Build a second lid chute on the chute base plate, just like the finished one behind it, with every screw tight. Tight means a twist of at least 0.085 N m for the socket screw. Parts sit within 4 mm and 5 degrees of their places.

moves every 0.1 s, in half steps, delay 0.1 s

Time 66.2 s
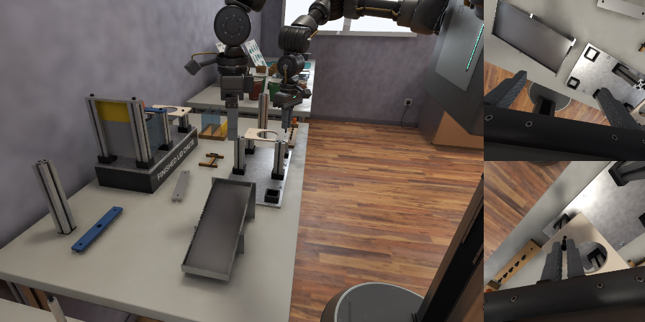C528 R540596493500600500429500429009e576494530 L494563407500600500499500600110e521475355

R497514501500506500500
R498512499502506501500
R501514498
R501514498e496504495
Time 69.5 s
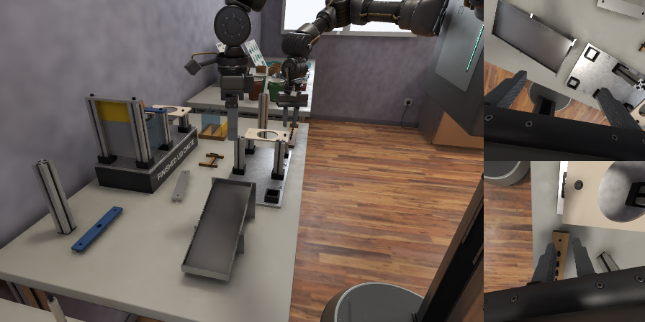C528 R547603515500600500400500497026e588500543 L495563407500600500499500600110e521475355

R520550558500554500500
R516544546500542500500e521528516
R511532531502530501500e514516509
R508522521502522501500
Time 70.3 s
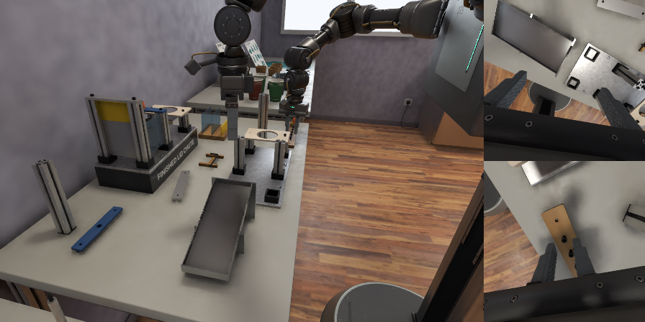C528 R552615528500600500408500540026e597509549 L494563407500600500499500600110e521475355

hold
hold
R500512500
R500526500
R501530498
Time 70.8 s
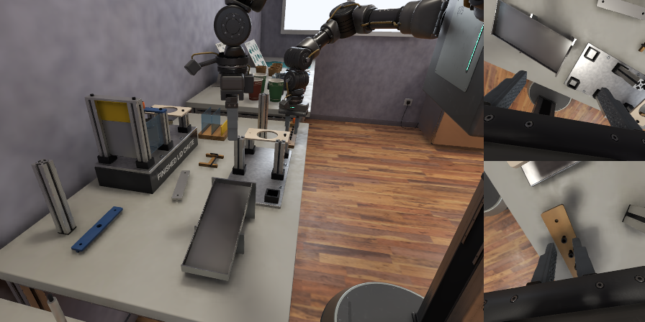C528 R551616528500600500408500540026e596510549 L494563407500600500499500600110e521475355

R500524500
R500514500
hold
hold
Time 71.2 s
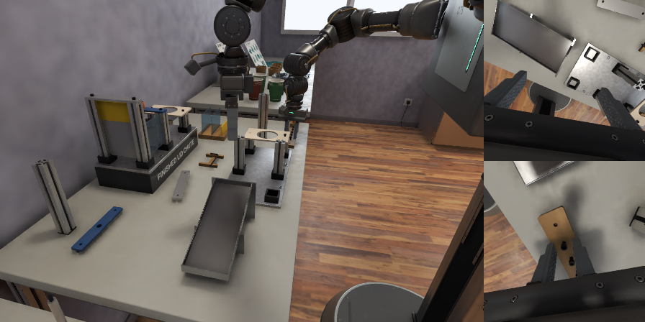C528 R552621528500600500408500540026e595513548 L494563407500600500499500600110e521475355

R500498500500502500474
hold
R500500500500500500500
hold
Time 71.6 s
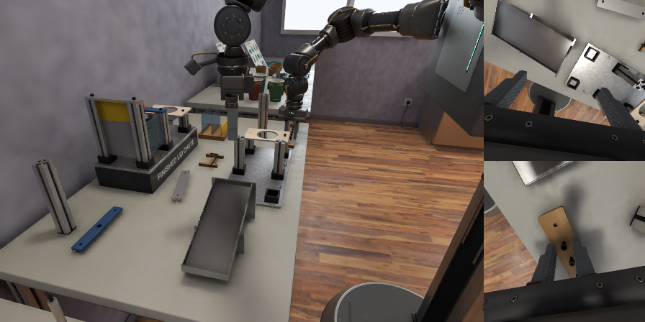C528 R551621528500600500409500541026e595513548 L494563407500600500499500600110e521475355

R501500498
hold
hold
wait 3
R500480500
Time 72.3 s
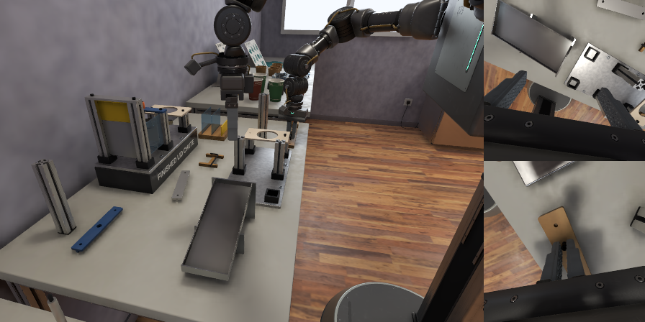C528 R552621528500600500409500540009e595513548 L494563407500600500499500600110e521475355

R497458498
R489436488500498500500
R480430475500494500500
R461430456500488500500
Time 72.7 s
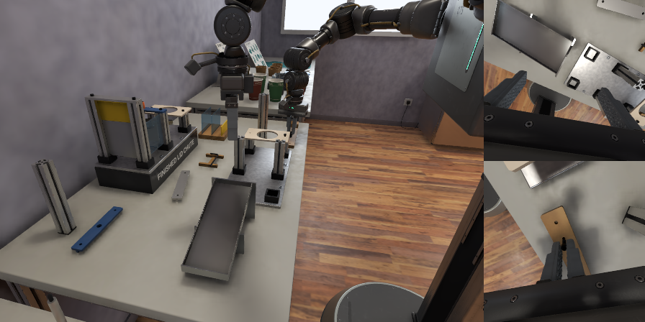C528 R551614527500600500408500540009e596509549 L494563407500600500499500600110e521475355

R447436442501484498500
R434442437501482498500
R427446439500482500500
R420462442500482500500
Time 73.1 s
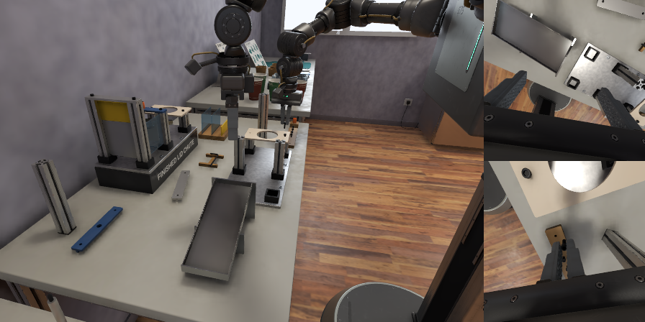C528 R540600517500600500405500530009e587501542 L494563407500600500499500600110e521475355

R414478445500482500500
R407490453500480500500
R404494461500480500500
R415496470500482500500
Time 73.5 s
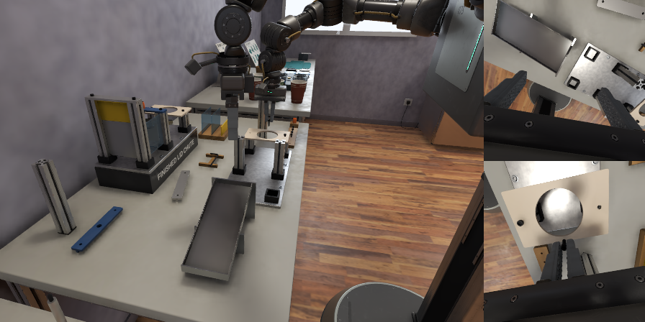C528 R523594506500600500402500517009e573499527 L495563407500600500499500600110e521475355

R431498478501486503500
R457506489501492503500
R479512496
R493512500
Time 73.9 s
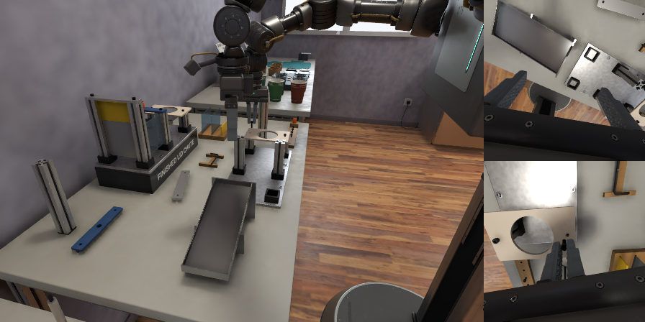C528 R508594501500600500400500507009e564501512 L494563407500600500499500600110e521475355

hold
hold
hold
R500500500500490500500
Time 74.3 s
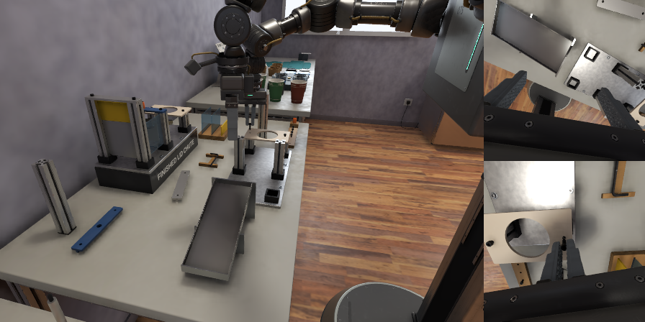C528 R507596501500600500400500507009e563502511 L494563407500600500499500600110e521475355

R502502501500480500500
R502506501500472500500
R502508501500468500500
R500508500500466500500
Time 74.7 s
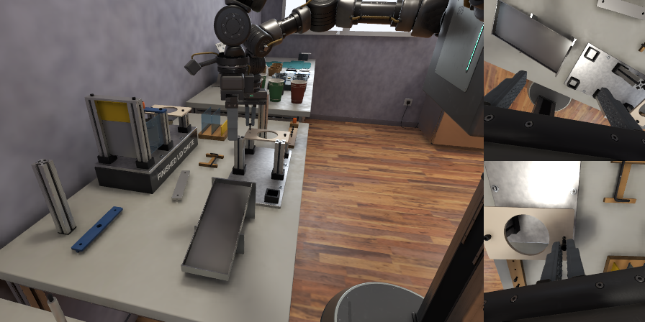C528 R507597501500600500400500495009e563502511 L494563407500600500499500600110e521475355

R500506500500466500500
R500504500500472500500
R500504500500480500500
R500508500500488500500
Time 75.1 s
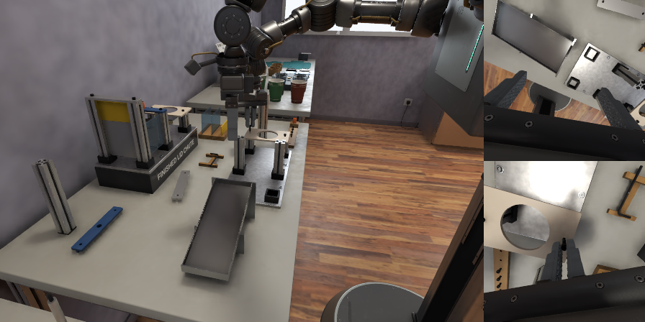C528 R507598501500600500404500472009e563501510 L494563407500600500499500600110e521475355

R500512500
R500516500
R500516500
hold
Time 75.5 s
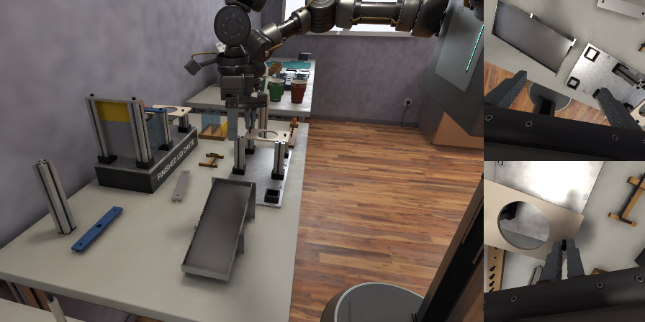C528 R507600501500600500406500467009e563503509 L494563407500600500499500600110e521475355

hold
hold
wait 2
R500506500
R502512501
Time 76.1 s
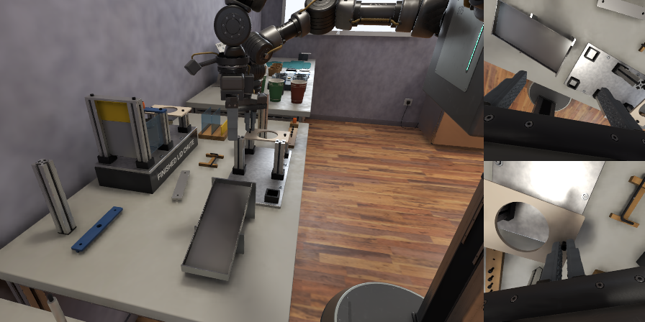C528 R507602501500600500406500467009e563503509 L494563407500600500499500600110e521475355

hold
hold
hold
R501500498500548500500
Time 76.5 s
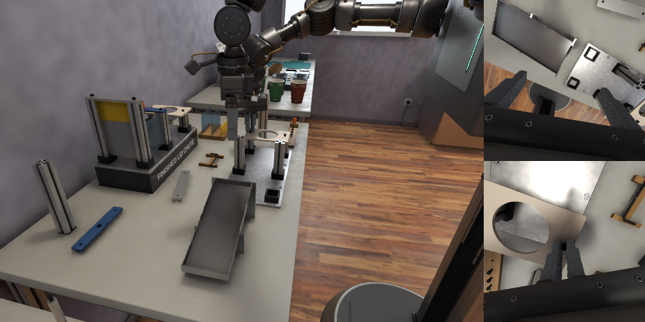C528 R507603501500600500406500467009e562504509 L494563407500600500499500600110e521475355

R501500498500598500500
R500502500500622500500
R500500500500624500500
R502500501500624500500
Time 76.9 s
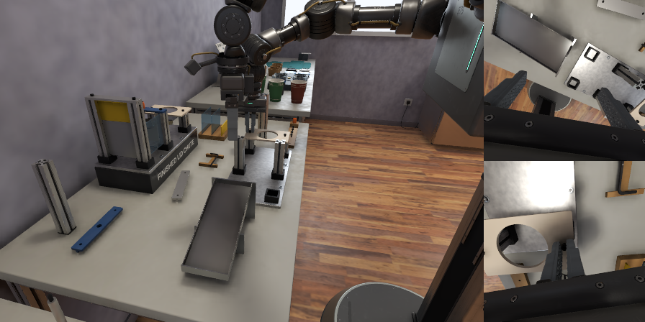C528 R507603501500600500402500522009e563508510 L494563407500600500499500600110e521475355

R500498500500624500500
R500498500500624500500e503510499
R501498498500624500500e498502499
R501498498500624500500e502500501
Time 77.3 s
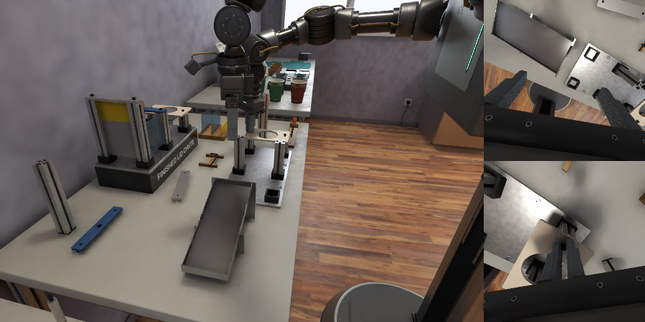C528 R507603501500600500455500589009e563512511 L494563407500600500499500600110e521475355

R501500498500624500500e500502500
R500500500500626500500e497498498
R500498500500624500500e498498499
R500498500500624500500e500500500
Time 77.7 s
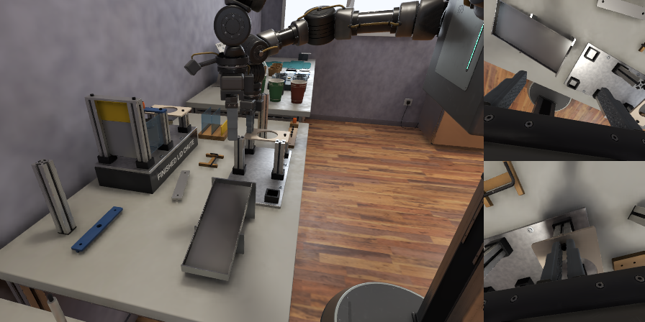C528 R507603501500600500542500591009e563512511 L494563407500600500499500600110e521475355

R500498500500624500500e500500500
R501498498500624500500e502500501
R501498498500622500500e502498501
R500500500500624500500e497496498
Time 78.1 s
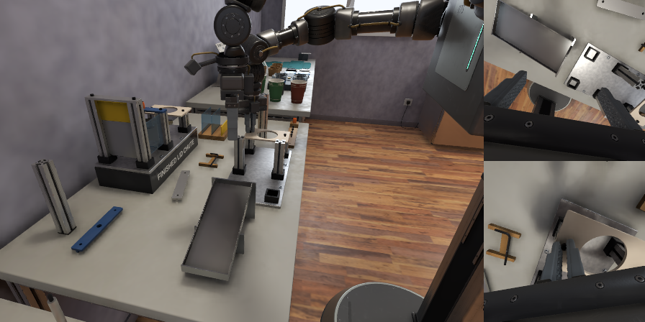C528 R507603501500600500597500526009e564512511 L494563407500600500499500600110e521475355

R500498500500624500500e497498498
R500498500500626500500e500502500
R500498500500624500500e500502500
R500500500500624500500e501498498
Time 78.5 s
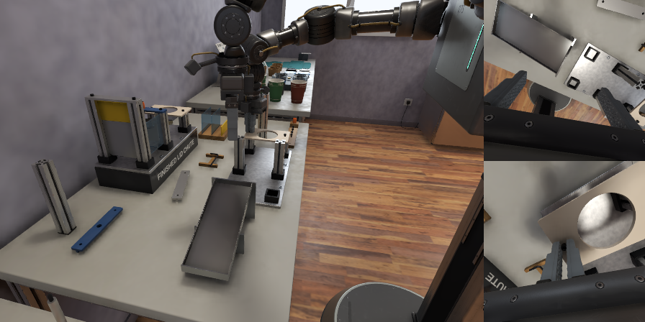C528 R507603501500600500581500441009e563512511 L494563407500600500499500600110e521475355

R501500498500624500500e500500500
R501498498500626500500e502500501
R502498501500626500500e503502502
R500498500500624500500
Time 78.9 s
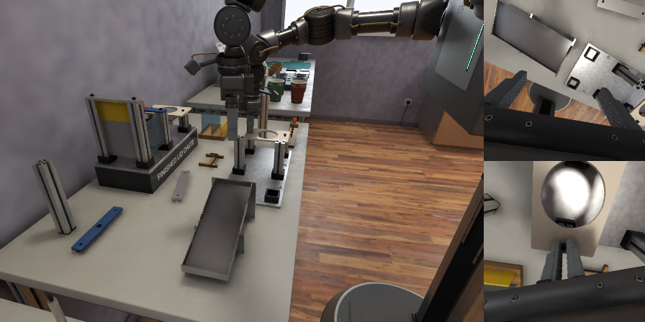C528 R507603501500600500505500400009e563513511 L494563407500600500499500600110e521475355

R500498500500616500500
R501500498500576500500
hold
hold
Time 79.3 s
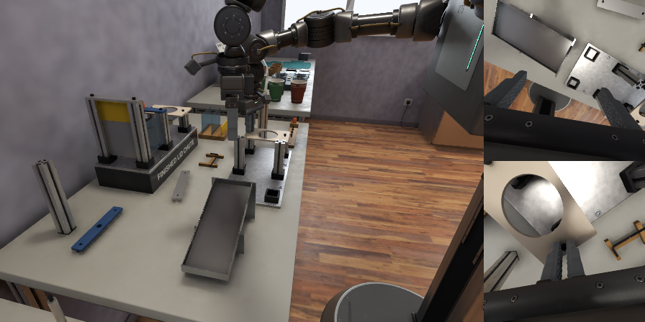C528 R507603501500600500435500424009e564515510 L494563407500600500499500600110e521475355

hold
hold
R500498500500454500511
R500498500500406500500
R500498500500382500500e500472500
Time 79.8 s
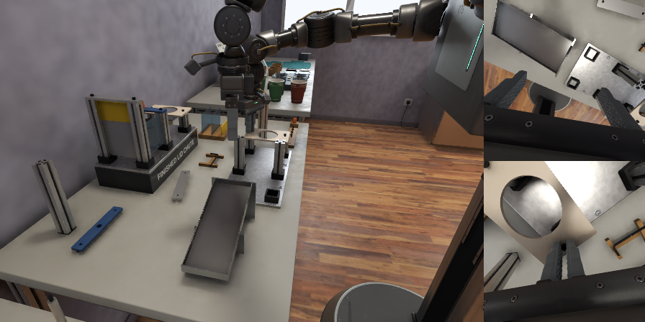C528 R507603501500600500442500419009e564515510 L494563407500600500499500600110e521475355

R500498500500382500500
R502500501500380500500
R500500500500380500500
R500500500500380500500
